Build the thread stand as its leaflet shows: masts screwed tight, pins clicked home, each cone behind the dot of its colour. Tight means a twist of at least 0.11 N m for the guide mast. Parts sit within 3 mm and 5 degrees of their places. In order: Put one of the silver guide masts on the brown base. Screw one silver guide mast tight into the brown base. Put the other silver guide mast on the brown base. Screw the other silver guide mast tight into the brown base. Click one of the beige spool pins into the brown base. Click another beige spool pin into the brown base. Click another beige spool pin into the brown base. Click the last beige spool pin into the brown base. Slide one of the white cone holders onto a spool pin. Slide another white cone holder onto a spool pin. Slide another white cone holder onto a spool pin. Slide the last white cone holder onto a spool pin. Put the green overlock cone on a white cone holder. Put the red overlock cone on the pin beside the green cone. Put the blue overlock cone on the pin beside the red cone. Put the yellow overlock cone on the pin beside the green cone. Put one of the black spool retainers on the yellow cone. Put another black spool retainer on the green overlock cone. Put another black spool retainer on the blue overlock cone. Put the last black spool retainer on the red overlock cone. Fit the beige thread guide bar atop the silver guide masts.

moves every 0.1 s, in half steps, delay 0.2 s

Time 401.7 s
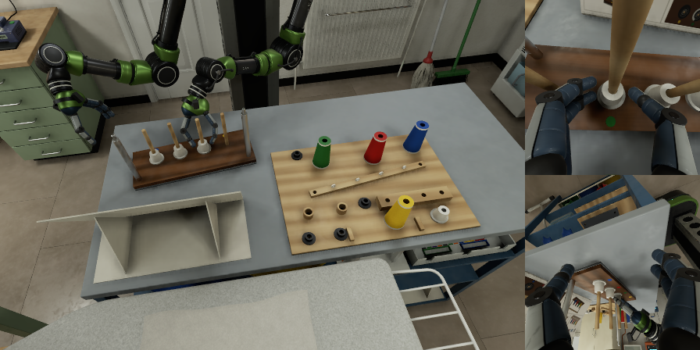C553 R358681441541591494513501599110t500435646i512562647m488563647e402669504 L443689431515570430402499478045t500531646i512470647m488469647e517672527

L502424508505500502500
L504416505510500502500
L506406504513500500500
L508394503513500500500
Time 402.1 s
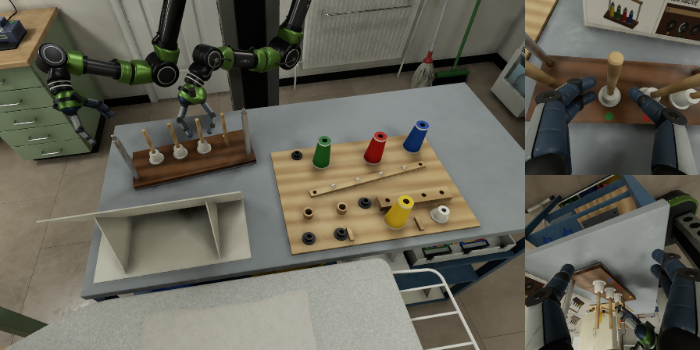C553 R358681441541591494513501599110t500435646i512562647m488563647e402669504 L443678433514571431402498478045t500531646i512469647m488469647e514670525

L511390504515500500500
L511400504513498500500
L508416503512498501500
L505446502
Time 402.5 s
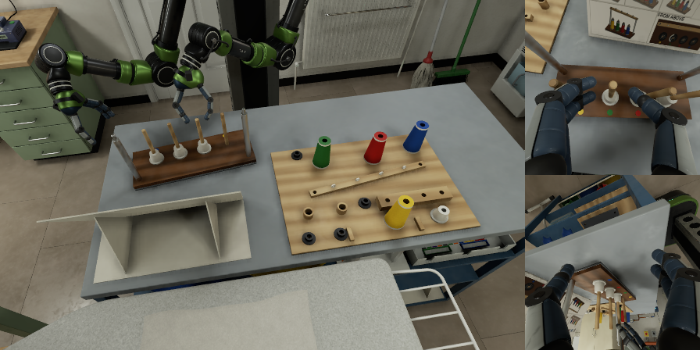C553 R358681441541591494513501599110t500435646i512562647m488563647e402669504 L444661433514576437402500478045t500531646i512469647m488469647e508665518

hold
L503490503
hold
hold
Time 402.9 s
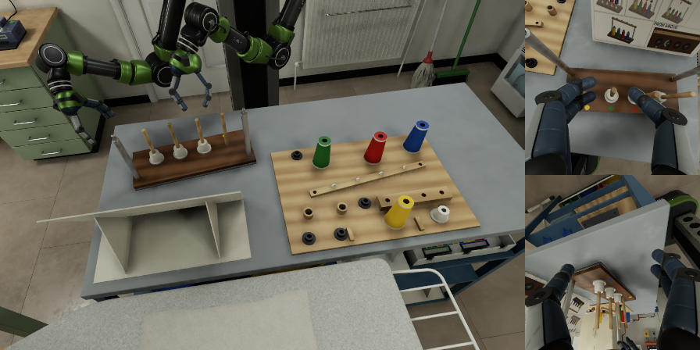C553 R358681441541591494513501599110t500435646i512562647m488563647e402669504 L445652433514579440403500478045t500531646i512469647m488469647e505663515

hold
L514498507
L528496509
L546496514501498502500
L556494516503496501500
